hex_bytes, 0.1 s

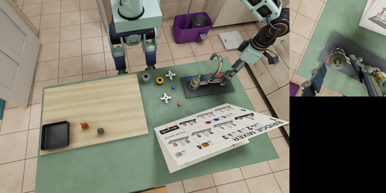R 443 631 414, 0 100 0, -60 0 -80, 63. Base. Camera 1639, 1 92 40, 100 -1 0

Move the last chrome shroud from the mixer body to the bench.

7FE80684F8008008008B2800800800
